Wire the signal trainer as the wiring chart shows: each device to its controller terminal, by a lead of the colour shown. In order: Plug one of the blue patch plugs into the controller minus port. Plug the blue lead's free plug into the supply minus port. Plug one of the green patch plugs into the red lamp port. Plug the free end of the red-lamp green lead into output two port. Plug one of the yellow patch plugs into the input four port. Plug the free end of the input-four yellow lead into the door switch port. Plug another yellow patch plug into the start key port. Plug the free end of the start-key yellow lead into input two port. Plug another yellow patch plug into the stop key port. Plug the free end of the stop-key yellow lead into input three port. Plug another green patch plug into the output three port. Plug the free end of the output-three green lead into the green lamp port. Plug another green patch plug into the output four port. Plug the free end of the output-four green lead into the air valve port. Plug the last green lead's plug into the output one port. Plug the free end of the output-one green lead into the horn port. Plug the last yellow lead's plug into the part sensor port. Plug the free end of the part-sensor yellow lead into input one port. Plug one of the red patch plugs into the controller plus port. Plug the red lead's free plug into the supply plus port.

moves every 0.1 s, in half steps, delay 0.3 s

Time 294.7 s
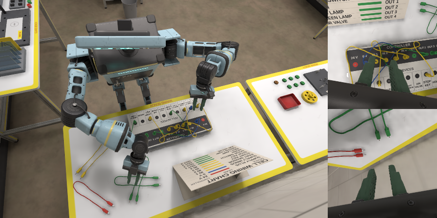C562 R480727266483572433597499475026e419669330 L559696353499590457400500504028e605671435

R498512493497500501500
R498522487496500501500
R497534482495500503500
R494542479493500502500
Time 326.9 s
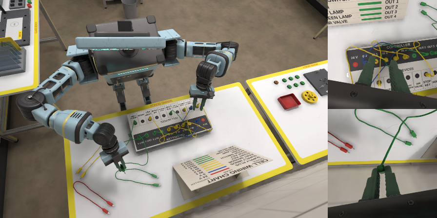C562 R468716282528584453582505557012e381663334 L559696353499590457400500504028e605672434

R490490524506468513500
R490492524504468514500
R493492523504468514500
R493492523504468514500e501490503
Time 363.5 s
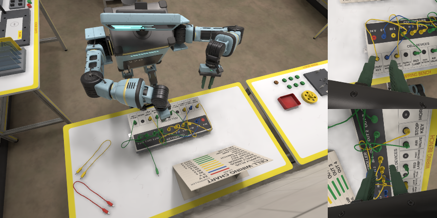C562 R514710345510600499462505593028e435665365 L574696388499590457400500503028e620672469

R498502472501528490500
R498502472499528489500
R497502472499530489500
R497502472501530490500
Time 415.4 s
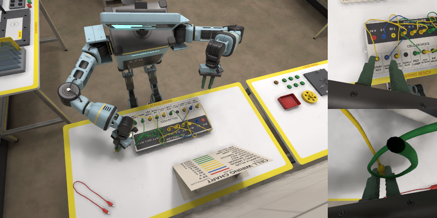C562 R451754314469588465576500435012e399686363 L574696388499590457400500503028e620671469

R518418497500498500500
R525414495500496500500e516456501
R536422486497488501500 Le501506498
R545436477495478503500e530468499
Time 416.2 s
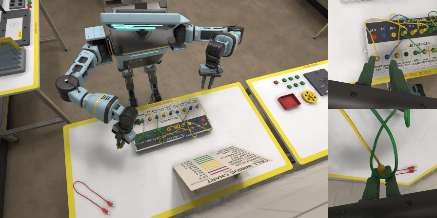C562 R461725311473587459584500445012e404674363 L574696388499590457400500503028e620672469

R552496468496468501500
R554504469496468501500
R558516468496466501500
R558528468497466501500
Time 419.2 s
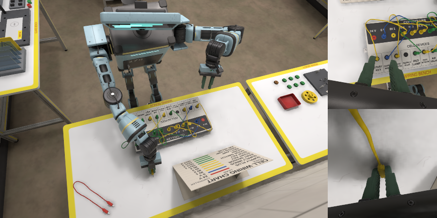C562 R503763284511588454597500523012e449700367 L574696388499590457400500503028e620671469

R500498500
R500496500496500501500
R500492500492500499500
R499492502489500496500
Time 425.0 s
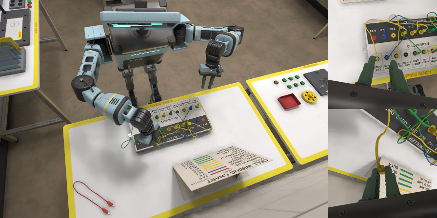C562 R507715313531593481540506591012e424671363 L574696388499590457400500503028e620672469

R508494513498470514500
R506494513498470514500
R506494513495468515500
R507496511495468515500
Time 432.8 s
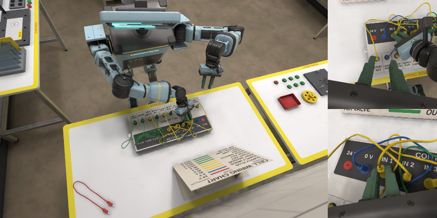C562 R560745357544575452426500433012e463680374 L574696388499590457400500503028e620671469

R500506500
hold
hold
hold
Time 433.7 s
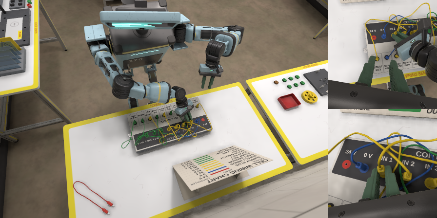C562 R560746357544575451426500433012e463681374 L574696388499590457400500503028e620671469

R500522500
R500524500
R500522500
hold
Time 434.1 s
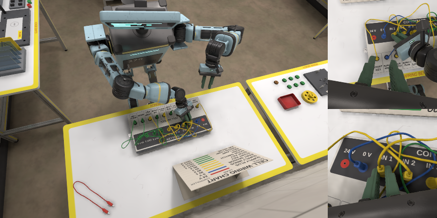C562 R560749357545575451426500433012e463682374 L574696388499590457400500503028e620671469

hold
R500514500
R500506500503500503516
R500504500
hold
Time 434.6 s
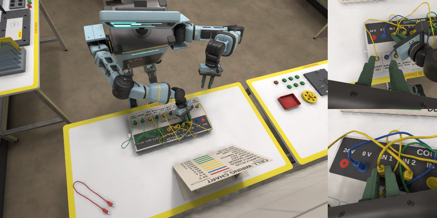C562 R560749357545574450426500433012e463682374 L574696388499590457400500503028e620671469

hold
hold
hold
R497486503
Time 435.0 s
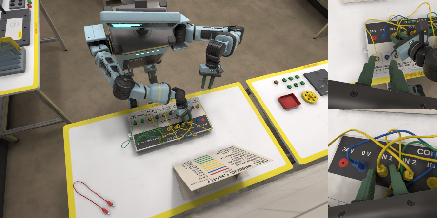C562 R560749357544575451426500433028e464682374 L574696388499590457400500503028e620671469

R491472510
R485460514
R481452515
R481438515502502501500
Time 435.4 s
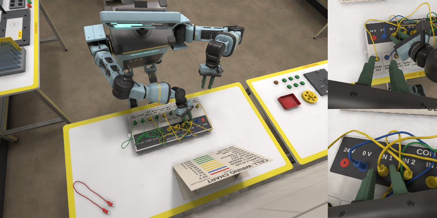C562 R560747358544575452426500433028e463682374 L574696388499590457400500503028e620671469

R480426508504506501500
R479420493506514500500
R474422481511520499500
R467440473513526500500
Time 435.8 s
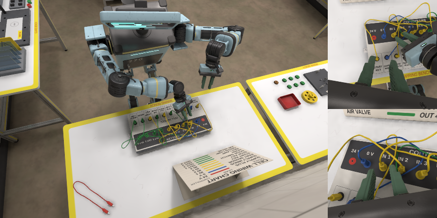C562 R556735361544576452425501434028e459674372 L574696388499590457400500503028e620671469

R460462468515530500500
R457474465516532501500
R457478465517532499500
R457480465515530499500
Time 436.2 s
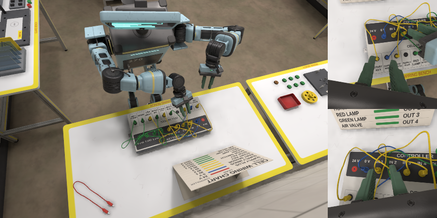C562 R548720356534580451414506450028e453665371 L574696388499590457400500503028e620671469

R457482465515530500500
R457484465515532500500
R457486465515532500500
R457488465517532499500
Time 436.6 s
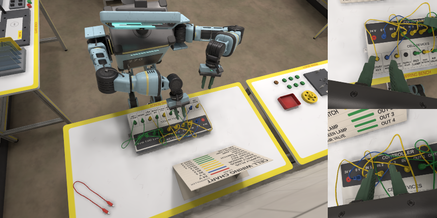C562 R538715348524586455405512472028e448663369 L574696388499590457400500503028e620671469

R458488468517530499500
R458490468515530500500
R457492470515532500500
R456494467515532500500
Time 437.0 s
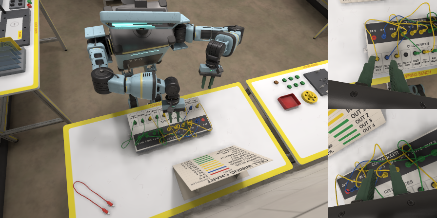C562 R530712342515590460401514494028e445663368 L574696388499590457400500503028e620671469

R456496467515530499500
R458498468517530499500
R458498468516532501500
R459498470515532500500
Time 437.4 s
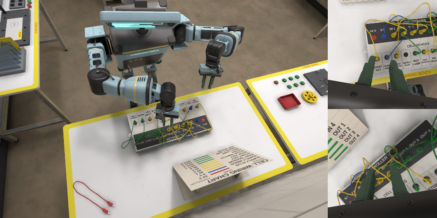C562 R520711335507595468403513519028e441663367 L574696388499590457400500503028e620671469

R459498470515530500500
R457498470515530499500
R458498468515530499500
R461498471515528500500
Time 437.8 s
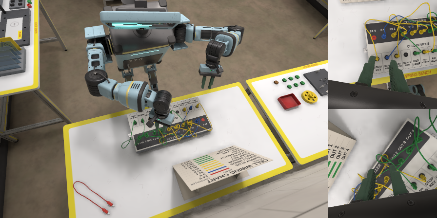C562 R511710328501598479410510543028e439664366 L574696388499590457400500503028e620671469

R467498477512526502500
R474498481510522501500
R478498483509516499500
R483498486506512500500
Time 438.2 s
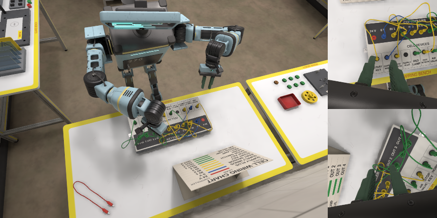C562 R502710322498600490422504562028e437665366 L574696388499590457400500503028e620671469

R487498489504510501500
R493500496
hold
hold
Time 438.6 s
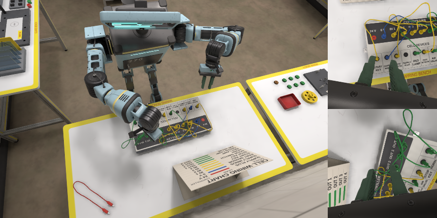C562 R498709318497600497430500572028e438666365 L574696388499590457400500503028e620671469

hold
B504498500
B515493500
B529487500
B540481500
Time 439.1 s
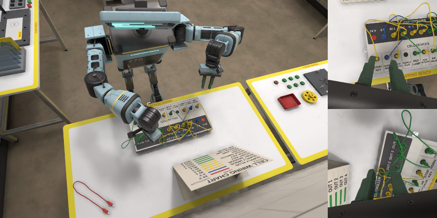C562 R497709318497600497431500572028e438666365 L574696388499590457400500503028e620671469

B547478501
B547478501
B541481500
B529487500
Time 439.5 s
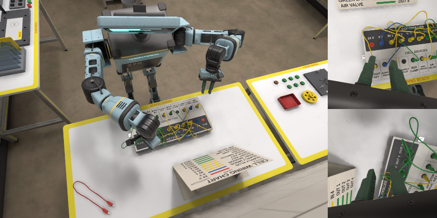C562 R496709306497600497431500572028e436666354 L573696376499590457400500503028e619671457

B514494500
hold
hold
hold
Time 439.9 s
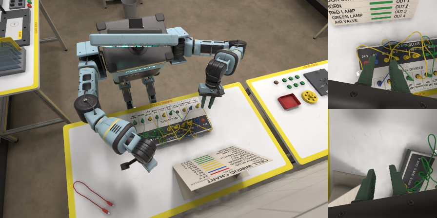C562 R493710286497600497431500572028e434666334 L570697355499591458400500503028e616671437

hold
hold
hold
hold
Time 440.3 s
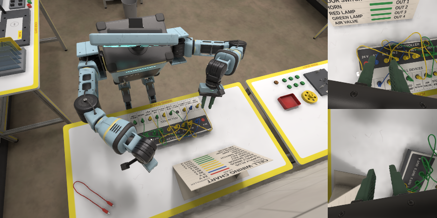C562 R494709287497600497431500572028e434666334 L571696357499590457400500503028e616671437

R496500499501504498500
R490504493502508494500
R484506491502512492500
R482506490503516490500
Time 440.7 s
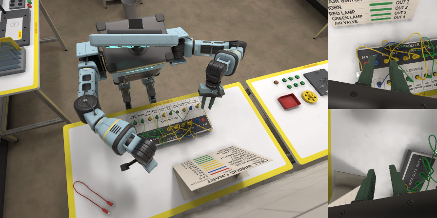C562 R494709286497600497431500572028e434666333 L571696356499590457400500503028e616671437

R479506487504520489500
R474508483504522487500
R473510481505524485500
R470510482507524485500
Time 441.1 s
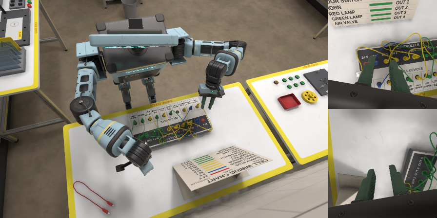C562 R491710284502600499438502578028e430667332 L570696356499590457400500503028e616671437

R472510483507524485500
R472510483505524485500
R470510482505526485500
R470508482505526485500
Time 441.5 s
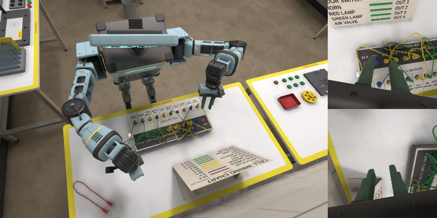C562 R485712281513599501453505588028e421670331 L571696356499590457400500503028e616671437

R470510482505524485500
R471510480505524485500
R471508480505526485500
R471510480505524485500
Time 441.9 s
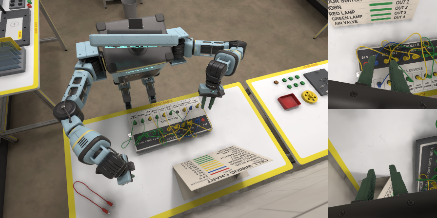C562 R478714277524597501471506596028e411673330 L571696356499590457400500503028e616671437

R471512480504524482500
R469514478504524482500
R467518477502524482500
R468520475501524484500
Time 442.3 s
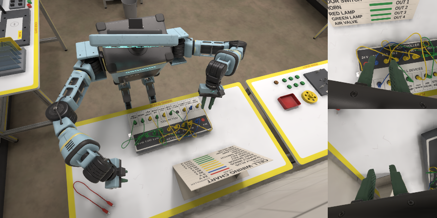C562 R472716272535594499490505599028e402677330 L571696356499590457400500503028e616671437

R467524473500524481500
R469526471498522480500
R467534471498522480500
R467536471496522480500
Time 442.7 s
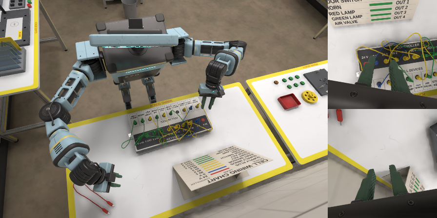C562 R464720267548587492511503599028e391683333 L571696356499590457400500503028e616671437

R466538468494520479500
R467540466492520479500
R467542466492520479500
R464542468493520481500
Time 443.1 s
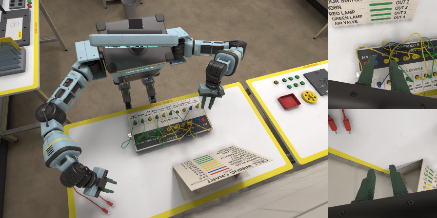C562 R457728260559579481528502596028e382690336 L571696356499590457400500503028e616671437

R464544468493520481500
R466548468492520479500
R473552474493516483500
R480552483495512490500
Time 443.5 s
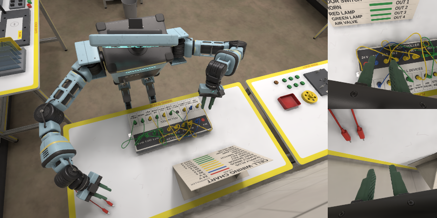C562 R449737253566568468543502590028e377698340 L571696356499590457400500503028e616671437

R490548491497506495500e505520504
R499540497501502498500
R500530500
R502522501
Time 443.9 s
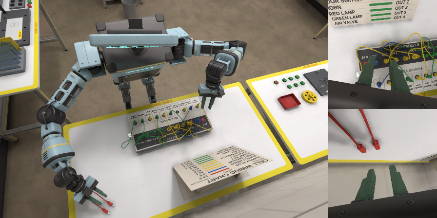C562 R444747248569560458552501586028e376705342 L570696356499590457400500503028e616671437

R500508500
R500502500
hold
hold
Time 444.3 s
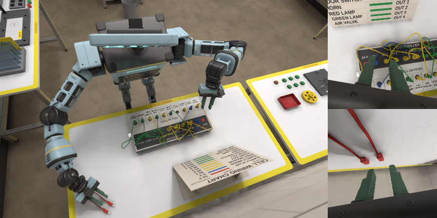C562 R444754248569559458552500585028e378707342 L571696356499590457400500503028e616671437

R503506497500498500500e503512497 Le499508496
R508514494500496500500
R513520492500494500500
R514516488498494499500
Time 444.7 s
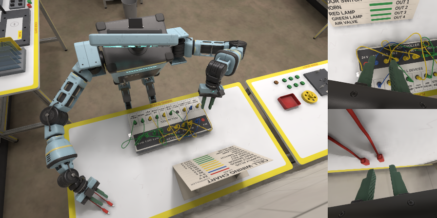C562 R444754248569559458552500585028e378707342 L571696356499590457400500503028e616671437

R516524490500496500500
R515520492
R513516494
R508512494
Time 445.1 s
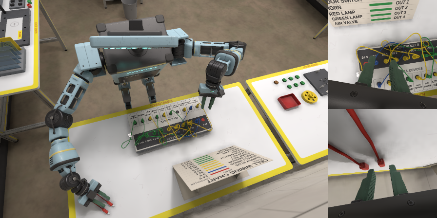C562 R447758246571559460549500587028e382711340 L571696356499590457400500503028e616672437

R508508496
R505506497
hold
hold
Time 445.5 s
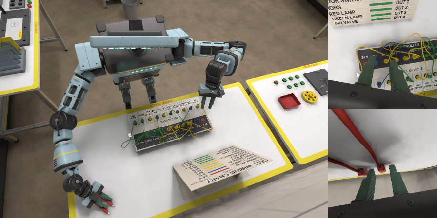C562 R449762245571559461548500587028e388713338 L571696356499590457400500503028e616672437

R500500500500500500472
hold
hold
hold
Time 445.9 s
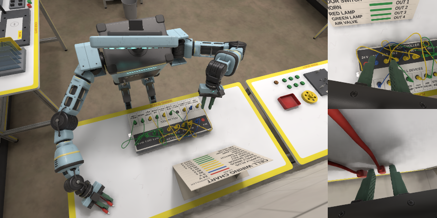C562 R450762244571559461549500587028e389713338 L571696356499590457400500503028e616672437

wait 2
R500490500
R500478500
R500466500
R501458503499498502500
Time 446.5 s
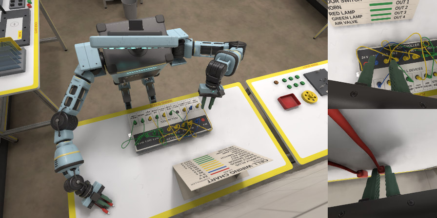C562 R450762244571559461549500587012e388713338 L571696356499590457400500503028e616672437

R503448511501494504500
R506440521504492508500
R508428528503488509500
R510424535505486512500
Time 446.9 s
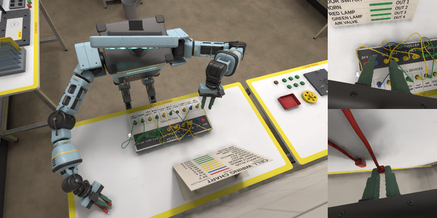C562 R450755244570559461548501588012e386710338 L571696356499590457400500503028e616672437

R513426538505482518500
R519432540505476523500
R522444536505474523500
R523456533505474523500
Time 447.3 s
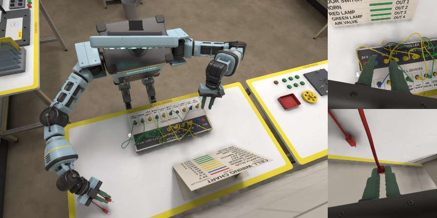C562 R451741250569565468541502591012e381701338 L571696356499590457400500503028e616672437

R522462530505474523500
R522462530505474523500
R520466529503472522500
R517468526503472524500
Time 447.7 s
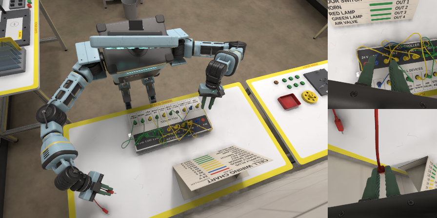C562 R456728258562577482523504597012e384691335 L571696356499590457400500503028e616672437

R515474524499472523500
R517478520498472520500
R516484516496472520500
R517486514494472519500
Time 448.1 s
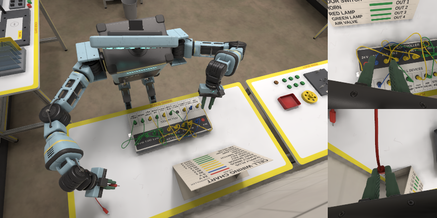C562 R460720264549587496502503600012e393684332 L571696356499590457400500503028e616672437

R515490513492472518500
R512494510490472518500e528478498
R512496510491470516500
R512494510491470516500
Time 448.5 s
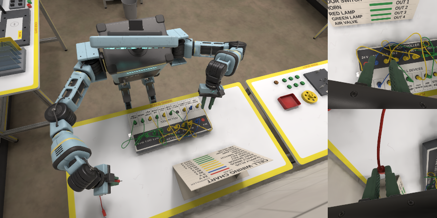C562 R464716268536593503480505598012e402679330 L571696356499590457400500503028e616672436

R512498508491470516500
R512498508489470515500
R510498507489472515500
R510496507491474514500
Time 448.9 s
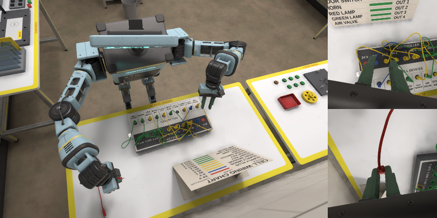C562 R466715270523597502458508591012e408675330 L571696356499590457400500503028e616672437

R507498504495484509500
R502500501497494503500
hold
hold
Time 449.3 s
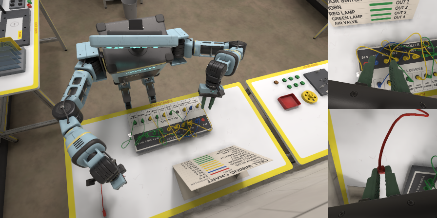C562 R469715272512599499439508579012e412673330 L571696356499590457400500503028e616672437

R506498502496488507500
R511496506492476512500
R517494507489470513500
R513496506489470515500
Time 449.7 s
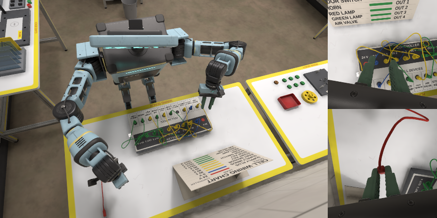C562 R469715272510599497436508576012e413672330 L570696356499590457400500503028e616672437

R513498506487470513500
R513498504488470511500
R513498504488468511500
R515500505487468508500
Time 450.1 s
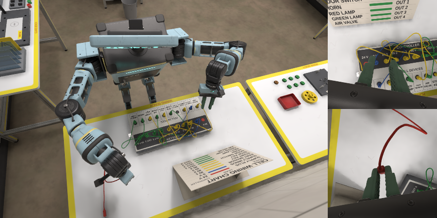C562 R471714273501600492422506562012e415671330 L571696356499590457400500503028e616672437

R516500503486470506500
R516500503486470504500
R518502504488468505500
R516502503486468504500
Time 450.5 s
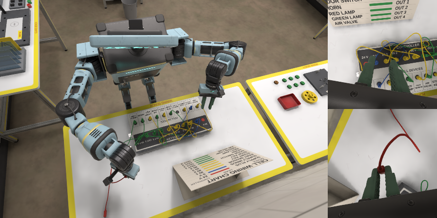C562 R475714274497598482409504541012e415670330 L571696356499590457400500503028e616672437

R516502501487468502500
R518502502487468500500
R520504504486468498500
R518504504486468498500e479498502
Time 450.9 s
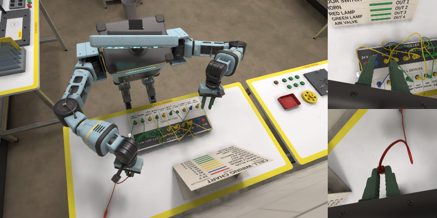C562 R479714275500595470401504514012e412670331 L571696356499590457400500503028e616672437

R516502501487468500500
R518502502487468500500
R518504504488470498500
R518504504488472498500
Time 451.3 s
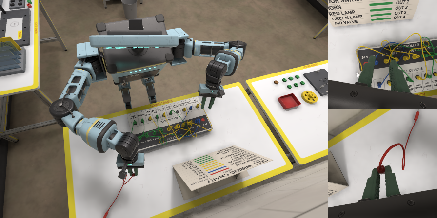C562 R482715276507592462400505493012e409670331 L571696356499590457400500503028e616672437

R516502503489474501500
R514500502489478501500
R510500501492482499500
R510502503494484498500
